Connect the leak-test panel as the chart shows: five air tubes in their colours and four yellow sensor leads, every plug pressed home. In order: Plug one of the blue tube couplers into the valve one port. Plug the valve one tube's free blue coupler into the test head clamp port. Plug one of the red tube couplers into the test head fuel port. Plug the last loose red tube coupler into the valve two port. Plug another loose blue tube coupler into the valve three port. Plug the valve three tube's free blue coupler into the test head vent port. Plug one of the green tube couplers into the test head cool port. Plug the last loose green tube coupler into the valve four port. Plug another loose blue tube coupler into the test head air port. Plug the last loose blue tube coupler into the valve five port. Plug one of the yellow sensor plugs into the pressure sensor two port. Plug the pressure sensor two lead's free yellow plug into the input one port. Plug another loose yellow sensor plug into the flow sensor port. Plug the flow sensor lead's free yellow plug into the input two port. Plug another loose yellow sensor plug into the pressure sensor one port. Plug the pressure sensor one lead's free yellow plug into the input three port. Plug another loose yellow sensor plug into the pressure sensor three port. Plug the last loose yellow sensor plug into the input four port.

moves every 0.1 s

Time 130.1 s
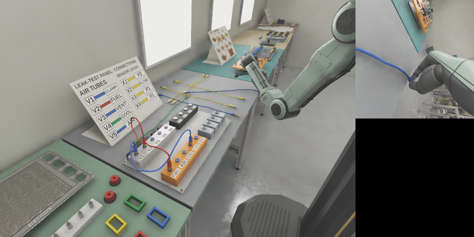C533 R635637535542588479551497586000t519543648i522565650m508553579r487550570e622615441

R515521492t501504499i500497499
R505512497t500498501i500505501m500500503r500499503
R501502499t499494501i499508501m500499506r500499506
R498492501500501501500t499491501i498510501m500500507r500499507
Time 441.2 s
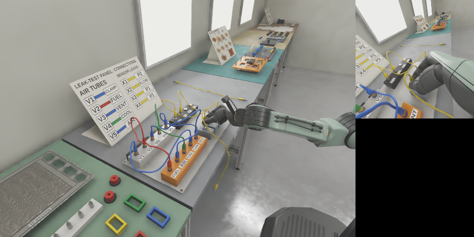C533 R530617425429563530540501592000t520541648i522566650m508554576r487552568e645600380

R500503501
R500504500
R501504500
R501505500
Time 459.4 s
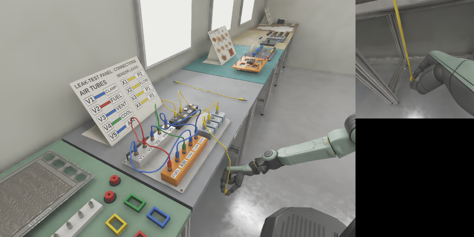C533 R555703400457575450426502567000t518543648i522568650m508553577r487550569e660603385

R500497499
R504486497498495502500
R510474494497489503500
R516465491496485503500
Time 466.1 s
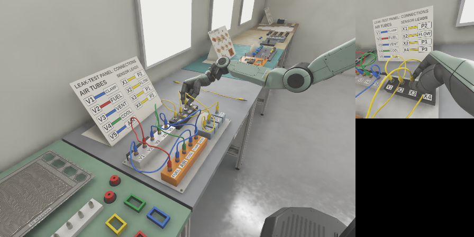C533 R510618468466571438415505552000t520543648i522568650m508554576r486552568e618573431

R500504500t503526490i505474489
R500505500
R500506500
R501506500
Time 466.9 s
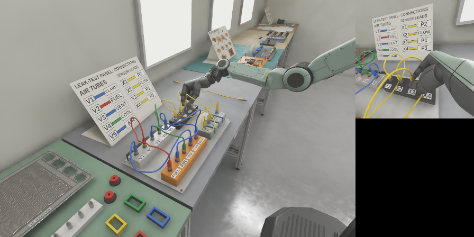C533 R510621469466571439415504552000t519543648i522568650m508554576r486552568e618573431

R500500500
hold
hold
hold
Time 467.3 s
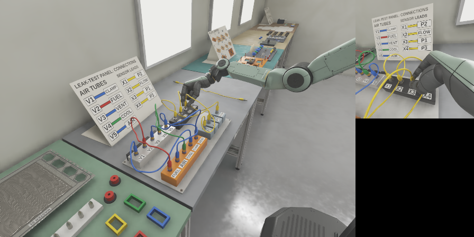C533 R510621469466571439415504552000t519543648i522568650m508554576r486552568e618573431

R500503499
R500506499
R501509499
R500512499
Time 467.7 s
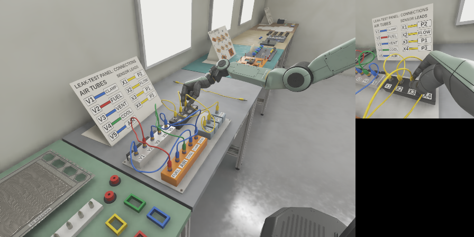C533 R510621469466571439415504552000t520543648i522568650m508554576r486552568e618573431

R500511499
hold
hold
R501505499
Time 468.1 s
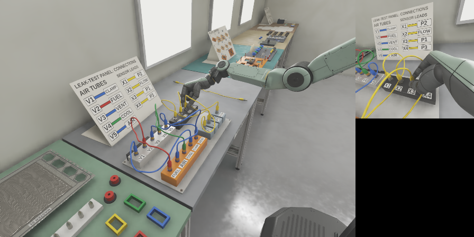C533 R510622469466571439415504552000t520543648i522568650m508554576r486552568e618573431

R501502499
R501500499
R501498500
R501498500
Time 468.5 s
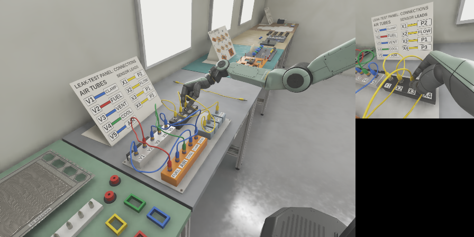C533 R510622468466571439415505552000t519543648i522568650m508554576r486552568e618573431

hold
hold
Rt503524491i504476490m500500501r500499500
Rt502512496i502489495m500500502r501498505
Rt501497500i499504499m500500509r501499506
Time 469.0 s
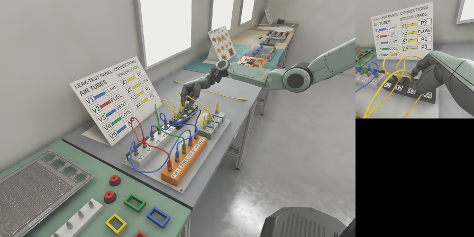C533 R510622468466571439415505552000t519543648i530567650m508554577r486551569e618573431

Rt501491501i492511500m500498513r501497509
Rt502490501i496510500m500498510r500498508
Ri496507501m500499505
Rt500498500i498502500
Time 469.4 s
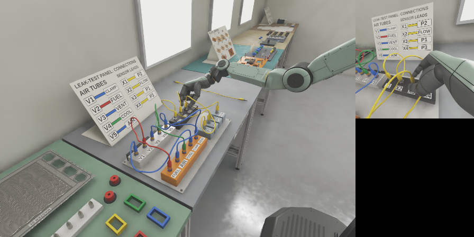C533 R510621468466571439415505552012t519534649i521579650m508552589r487548579e618573431

hold
Ri500499500
Ri500499500
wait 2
R502496503
R505489508
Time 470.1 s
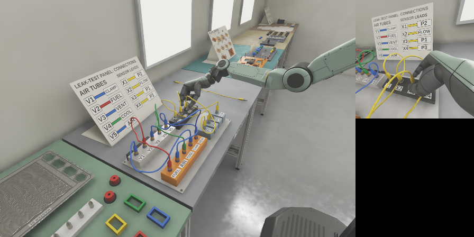C533 R510621469466571438415505552012t519534649i520578650m508552589r487548580e618573431

R507481514501501500500
R509474518
R512469520502504498500t500497500i500503500
R513465522504509497500
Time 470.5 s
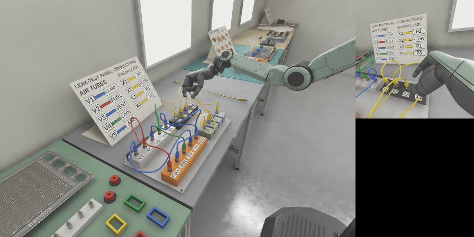C533 R514612475465572440416504554012t519534649i520578650m508552589r487548580e621573433

R513462522506511496500
R514459523507512496500
R514457524507513495500
R514457524506514494500
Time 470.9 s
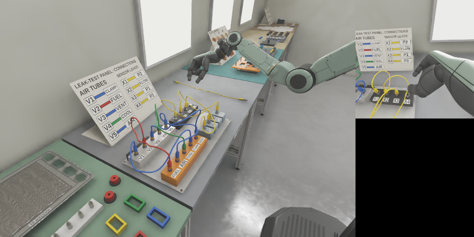C533 R520595486460579454427503568016t519531649i521581650m508552589r487548580e623575433

R514456525506514494500
R514456526507514494500
R516459525507514493500
R519468520506514491500
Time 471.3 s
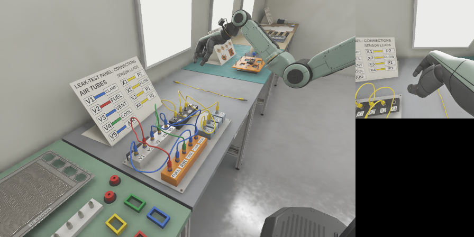C533 R528574499460588473447501585017t519531649i521581650m508552589r487548580e620570436

R524482514506513489500
R529499506507512488500
R534515499507511487500
R537525495506511486500
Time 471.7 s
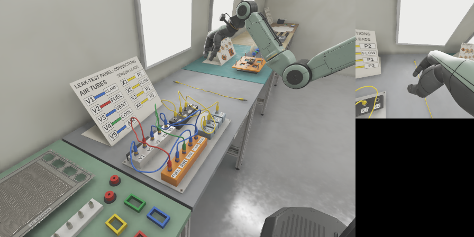C533 R542572503472595489464500593017t519531649i521581650m508552589r487548580e620572433

R538530493505510485500
R539532493504510484500
R539533493504510484500
R539533492503510484500
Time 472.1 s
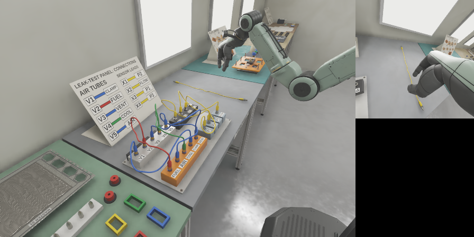C533 R560586500492600498480500598017t519531649i521581650m508552589r487548580e624581424

R540533492502510484500
R540533494502510484500
R538534497501511484500
R536535502501512486500
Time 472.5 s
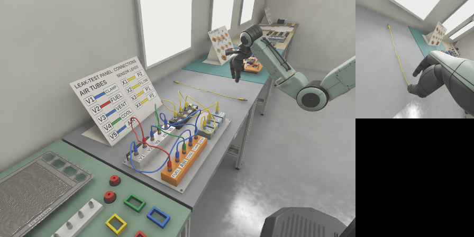C533 R578600498514599500496501600017t519531649i521581650m508552589r487548580e630587417

R533536508501513489500
R527538515500514492500
R522537521500515495500
R517533524501514498500
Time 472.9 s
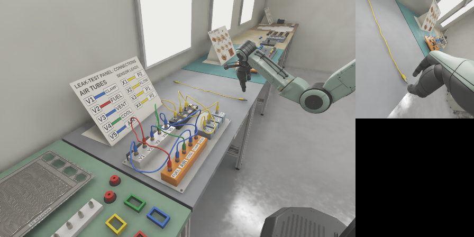C533 R591616503525597495518500598017t519531649i521581650m508552589r487548580e633589418

R513528522501512500500
R508518516501509500500
R505510509501505500500
R502504503501502500500
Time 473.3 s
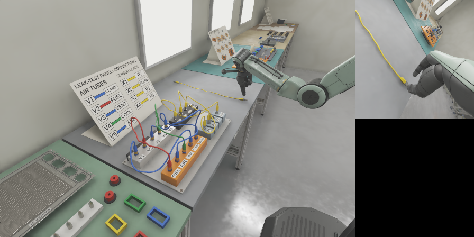C533 R595625510525596492531500595017t519531649i521581650m508552589r487548580e632587422

hold
R499500500
hold
R499504500500501500500
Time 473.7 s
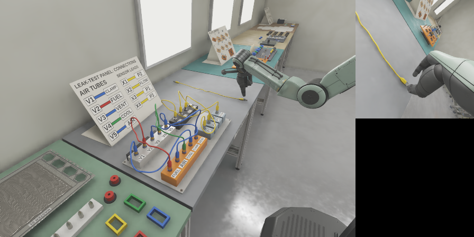C533 R596626511525597493532499595017t519531649i521581650m508552589r487548580e632586422

R497514501500505500500
R496521502500507500500
R498521502500505500500
R500517501500503500500
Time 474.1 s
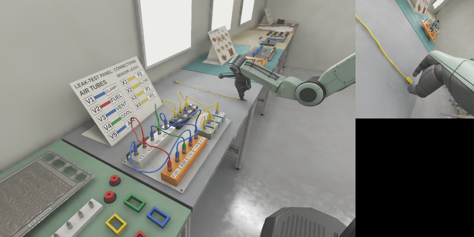C533 R595633511525596490540499592017t519531649i521581650m508552589r487548580e630585423

R501508500
hold
hold
Rt500503500i500497500
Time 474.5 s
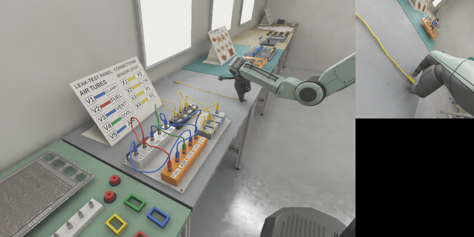C533 R595635511524596490541499591017t519531649i521581650m508552589r487548580e630585424

Rt500505500i500495500
Rt500505500i500494500
Rt500505500i500494500
Ri501494500
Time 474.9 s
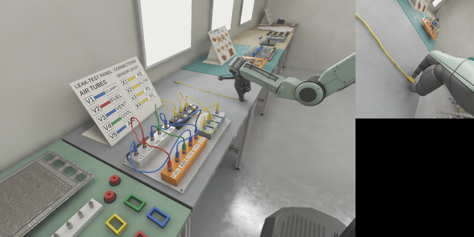C533 R595635511524596490541499591008t519537649i521574651m508552589r487548580e630585424

Rt500504500i501494500
Rt500504500i501494500
Rt500504500i501494500
Rt500504500i501493500
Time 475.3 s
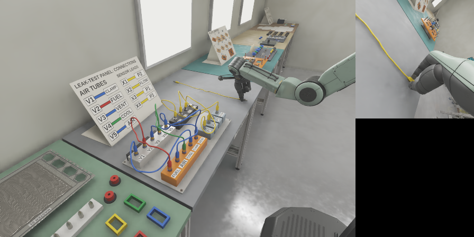C533 R595635511524596490541499591001t519541649i522569651m508552589r487548580e630585424

Rt500505500i500498499
Rt501503499i501495498
Rt501505498i501492497m500500497r500500497
Rm500500496r500500496
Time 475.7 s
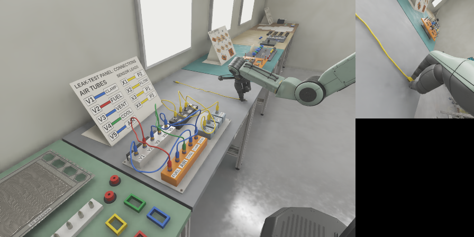C533 R595635511524596490541499591000t519542649i522568651m508552589r487548579e630585424

Rt500506499i501491498
Ri501492498m500500496r500500496
R501501498500502500500
R505501495500508500500t501506498m500500496r500500497
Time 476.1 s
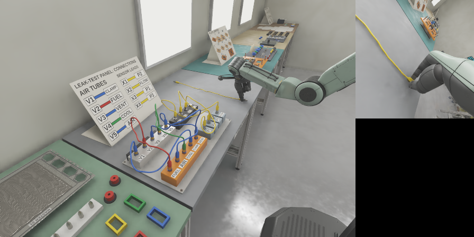C533 R595635511524597490543499590000t519542649i522567651m508552583r487548574e630585424

R514502491500512500500m500500496r500501497
R528502483500508500500
R539503477
R545507474i501494498m500501499r500501499
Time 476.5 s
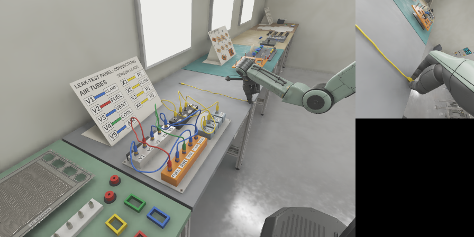C533 R608635503522597488552498586000t519541649i522566651m508552580r487549571e637590418

R541513476
R526519484
R511515494t500503499i500499499
R503508498t499497501i499506501m500499505r500499504
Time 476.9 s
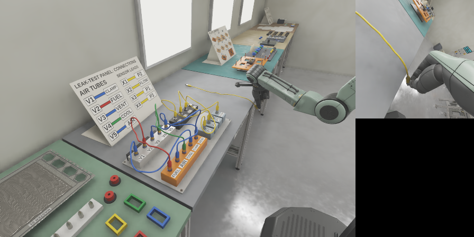C533 R617641497522597488552499586000t520545648i523562649m508553579r487550570e646596409

R500502500t500494501i499508501m500500507r500499506
R499496500t500491501i499510501m500500504r500499507
R499490500500501501500t500489500i499510500m500500503r500499505
R501484500501501504500t500489500i499511500m500500503
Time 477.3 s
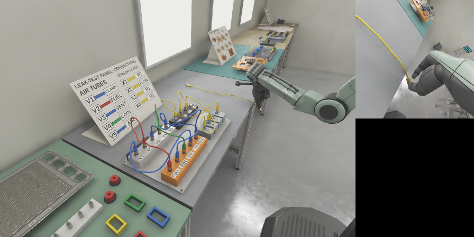C533 R617639497521597488553499585010t519535648i521574650m508553585r487548578e646596409

R503482499502501505500t500492500i499509500r500500502
R503489499t500496500m500500503
R501497500500500501500t500499500
Rt500501500
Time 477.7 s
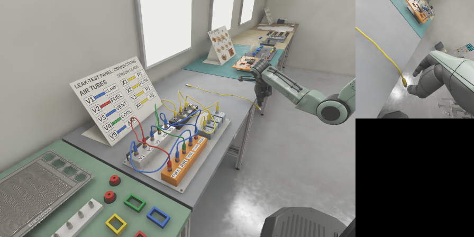C533 R618635497517598489553500585019t519529648i521581650m508553589r487549580e647597408

hold
hold
hold
hold
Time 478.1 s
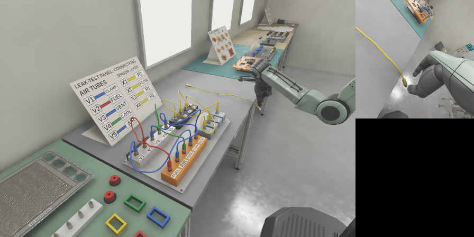C533 R618635497517598489553500585018t519530648i521581650m508553589r487549580e647597409

hold
R495498496504505495500
R492499493507510491500
R491507495506509490500
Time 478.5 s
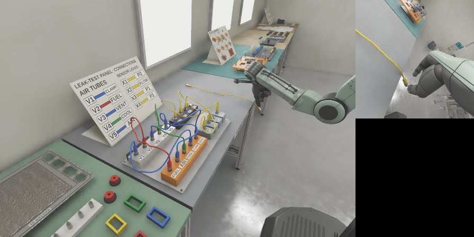C533 R616635495525597493560490579018t519531648i520581650m508553589r487549580e644596409

R493515499504507492500
R497520503
R501520504501501499500
R502512502
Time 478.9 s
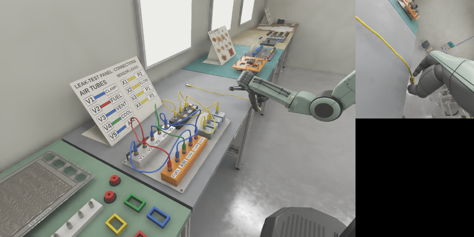C533 R615643496530595494563484576018t519530648i521581650m508553589r487549580e641594411

hold
hold
Rt500501500i500498500
Rt500504500i500495500
Ri500495500
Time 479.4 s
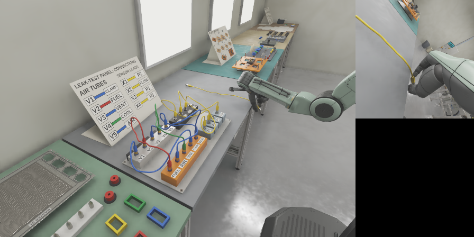C533 R615643496530595495563484576017t519531648i521580650m508553589r487549580e641594410

Rt500504500i500494500
Rt500504500i501494500
Ri501494500
Rt500503500i501494500
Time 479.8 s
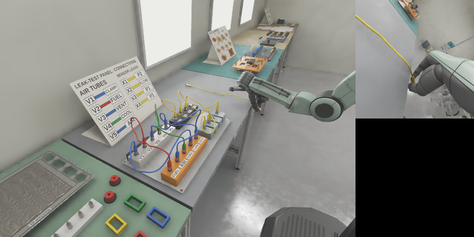C533 R615643496530595495563484576007t520537648i521572650m508553589r487549580e641594410

Rt500503500i501494500
Rt500504500i501494500
Rt500501500i500495500
Rt501509497i501490496m500500499r500500499
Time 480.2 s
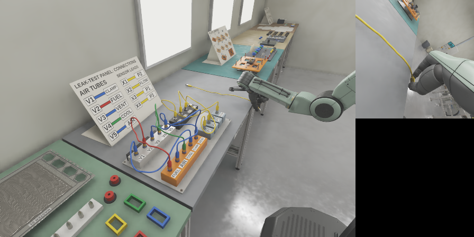C533 R615643496530595495563484576003t519538649i522568651m508553589r487549580e641594410

Rt502519493i503480491m500500496r500500496
Rt503528489i505474487
Ri505475488m500500496r500500496
Rm500500496r500500497
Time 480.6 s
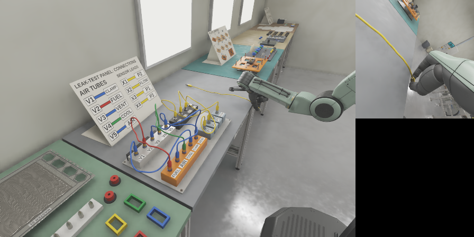C533 R615643496530595495563484576000t518540648i522565650m508553585r487549576e641594410

Rm500500496r500500497
Rt506526491m500500496r500500497
Rm500500496r500501497
hold
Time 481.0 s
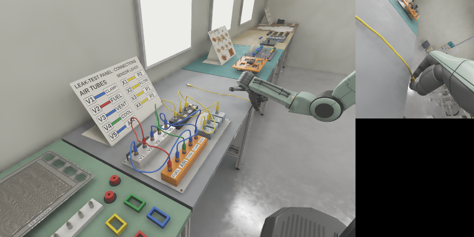C533 R615643496530595495563484576000t518540648i522565650m508553580r487549572e641594410

Rm500500497r500501497
hold
Rt506526490m500501498r500501497
hold
